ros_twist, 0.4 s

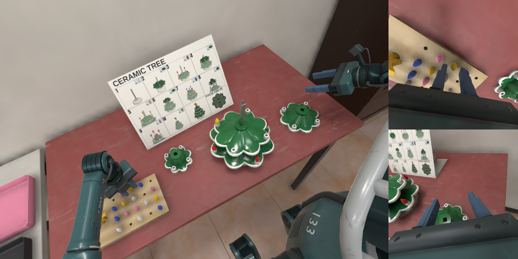R 470 -311 949, 74 42 -53, 49 -87 0, 65. L 478 425 847, 0 -1 -100, 34 -94 0, 28. Base. Camera 128 231 1518, 56 -13 -82, -43 -89 -15

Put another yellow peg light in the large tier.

right_twist: {linear: {x: 0.000, y: 0.000, z: 0.000}, angular: {x: 0.00, y: 0.00, z: 0.00}}
right_gripper: {position: 0.065}
left_twist: {linear: {x: 0.001, y: 0.000, z: -0.035}, angular: {x: 0.00, y: 0.00, z: 0.00}}
left_gripper: {position: 0.028}
cmd_vel: {linear: {x: 0.000, y: 0.000}, angular: {z: 0.000}}
